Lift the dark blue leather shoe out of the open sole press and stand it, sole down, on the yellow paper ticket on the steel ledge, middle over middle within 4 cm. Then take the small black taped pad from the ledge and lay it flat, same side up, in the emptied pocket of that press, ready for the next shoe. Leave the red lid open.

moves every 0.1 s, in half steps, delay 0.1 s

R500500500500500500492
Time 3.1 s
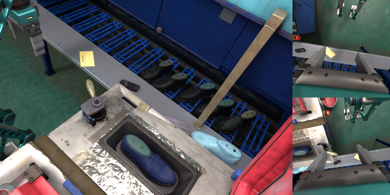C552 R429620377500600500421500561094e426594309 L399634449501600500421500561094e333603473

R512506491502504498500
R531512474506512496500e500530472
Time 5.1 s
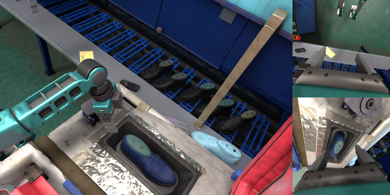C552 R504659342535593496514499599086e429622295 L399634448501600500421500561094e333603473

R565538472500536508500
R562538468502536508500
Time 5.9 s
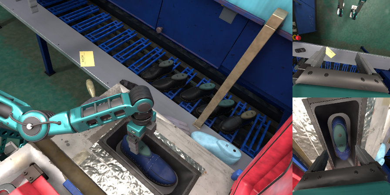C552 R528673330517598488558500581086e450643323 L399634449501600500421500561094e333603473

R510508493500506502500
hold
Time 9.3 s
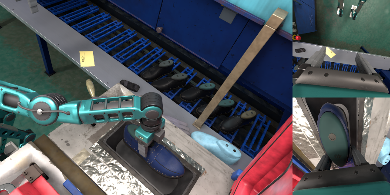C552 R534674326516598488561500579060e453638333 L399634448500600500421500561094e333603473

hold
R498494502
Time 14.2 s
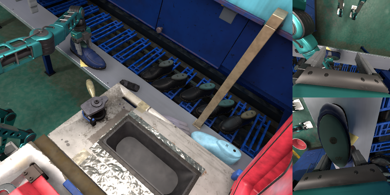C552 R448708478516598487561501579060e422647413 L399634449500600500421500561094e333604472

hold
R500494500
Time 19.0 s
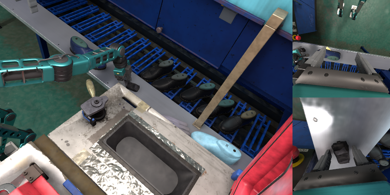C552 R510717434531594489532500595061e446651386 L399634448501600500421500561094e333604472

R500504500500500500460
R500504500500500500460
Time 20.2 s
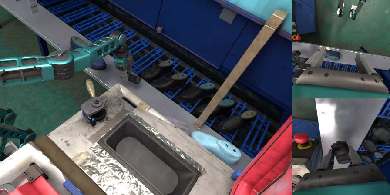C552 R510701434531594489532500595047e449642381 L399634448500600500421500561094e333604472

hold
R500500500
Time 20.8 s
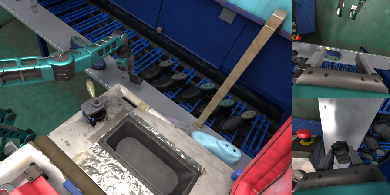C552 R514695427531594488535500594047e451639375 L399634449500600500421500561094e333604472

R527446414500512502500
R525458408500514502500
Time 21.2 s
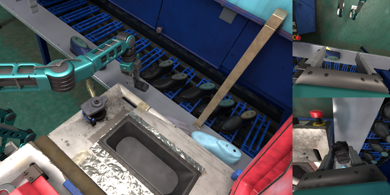C552 R518686410529595486543500590047e454636363 L399634449500600500421500561094e333604472

R514494395500514500500
R512502395500514500500
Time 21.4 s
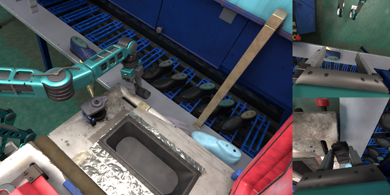C552 R520684395529595484549500587047e455635349 L399634449500600500421500561094e333604472

R514504395500512500500
R516500397500510500500
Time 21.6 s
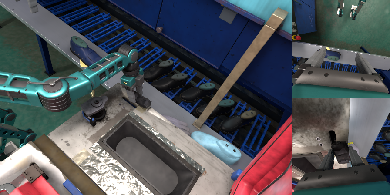C552 R522685383528595483553499585047e454636340 L399634448500600500421500561094e333604472

R518498397498508500500
R520496397498508500500
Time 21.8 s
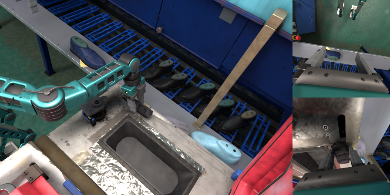C552 R523685371527594482556500583047e453636333 L399634448500600500421500561094e333604472

R520496397500506500500
R520498399500506500500
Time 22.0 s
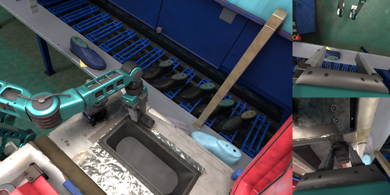C552 R526684360527595481558500581047e451636326 L399634449500600500421500561094e333604472

R522502399
R524510398500504500500
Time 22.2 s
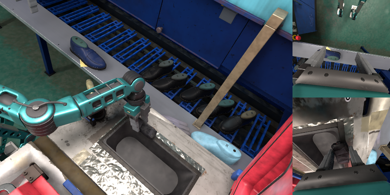C552 R528685348526595481559500580047e449637322 L399634449501600500421500561094e333604472

R525524404
R525542414
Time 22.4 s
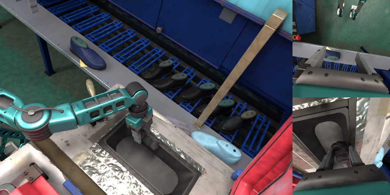C552 R530687338526595481561499580047e448637319 L399634448501600500421500561094e333604472

R520552433498502498500
R512554459
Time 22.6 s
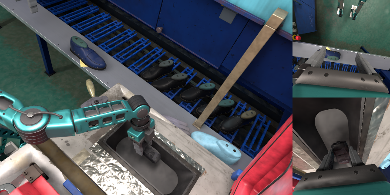C552 R532692331526595481561500579047e448638319 L399634448501600500421500561094e333604472

R505550482
R502540494500500500500
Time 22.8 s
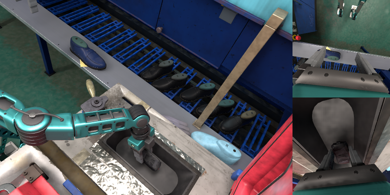C552 R533698327526594480561500579047e448639318 L399634448501600500421500561094e333604472

R500532498
R500524498
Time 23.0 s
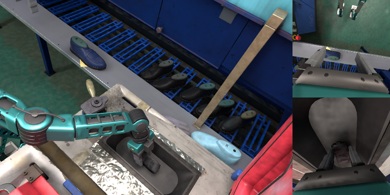C552 R533703327526594480561500579047e448641319 L399634449501600500421500561094e333604472

R500516498
hold
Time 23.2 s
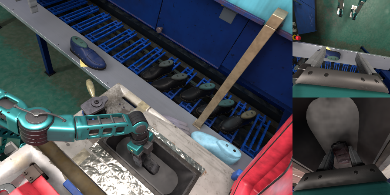C552 R533704327526594480561500579047e448641319 L399634448501600500421500561094e333604472

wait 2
R500500500
hold
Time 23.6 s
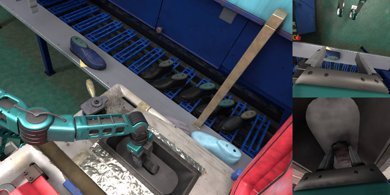C552 R533704327526594480561500579047e448641320 L399634449500600500421500561094e333604472

hold
hold
R500500500500500500519
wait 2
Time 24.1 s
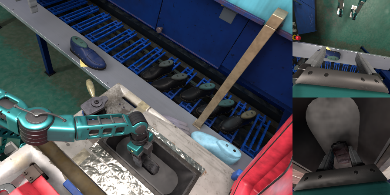C552 R533704327526594480561500579052e448641320 L399634449500600500421500561094e333604472

hold
hold
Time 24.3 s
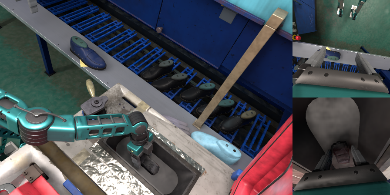C552 R533704327526594480561500579066e448641320 L399634449500600500421500561094e333604472

hold
R500492500
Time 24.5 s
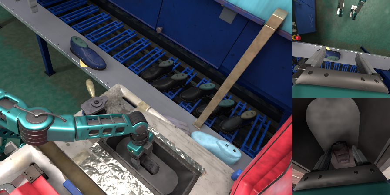C552 R533704327526594480561500579066e448641320 L399634449500600500421500561094e333604472

R498472500
R498448500
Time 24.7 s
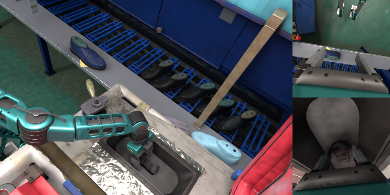C552 R533703327526594480561500579066e448641319 L399634448500600500421500561094e333604472

R496422502
R492406508
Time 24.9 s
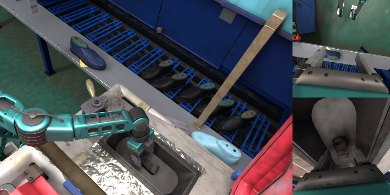C552 R533693327526594480561500579066e447639317 L399634448500600500421500561094e333604472

R485404513
R481414513
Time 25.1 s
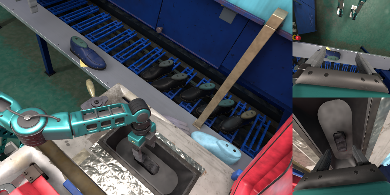C552 R532685328526594480561500579066e447638317 L399634449500600500421500561094e333604472

R481430513
R483452511
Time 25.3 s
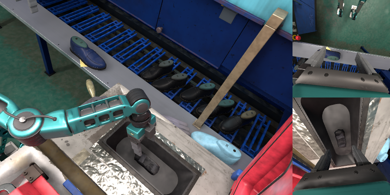C552 R529674330526594480561500579066e446636316 L399634448500600500421500561094e333604472

hold
R498496500
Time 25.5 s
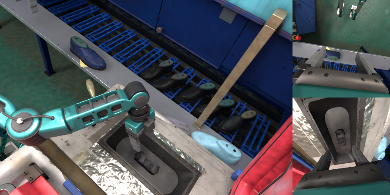C552 R528671330526594480561500579066e446636315 L399634449500600500421500561094e333604472

hold
hold
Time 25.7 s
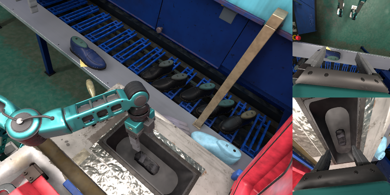C552 R528671330526594480561500579066e446636315 L399634448500600500421500561094e333604472

hold
hold
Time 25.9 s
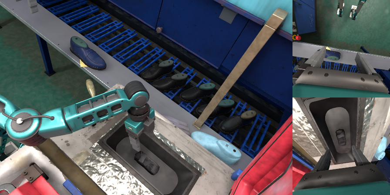C552 R528671330526594480561500579066e446636315 L399634449500600500421500561094e333604472

hold
hold
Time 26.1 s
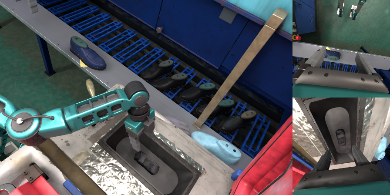C552 R528671330526594480561500579066e446636315 L399634448500600500421500561094e333604472

hold
hold
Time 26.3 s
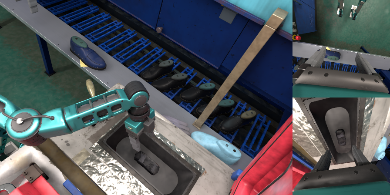C552 R528671330526594480561500579066e446636315 L399634449500600500421500561094e333604472

done
